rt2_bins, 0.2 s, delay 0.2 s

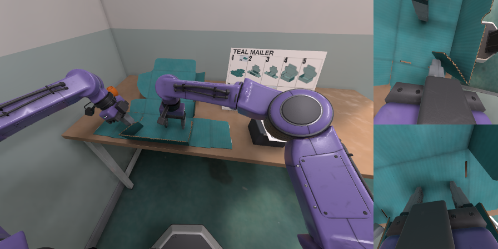R 541 61 17, 14 -2 -99, -12 -99 0, 70. L 499 230 53, 5 -42 -91, -99 8 -9, 0. Base. Head 1 45. Camera 130 1 425, 71 1 -70, 1 -100 0

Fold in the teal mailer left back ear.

0 128 128 128 128 128 128 64 149 149 126 125 120 133 255 128 128 128 128 128
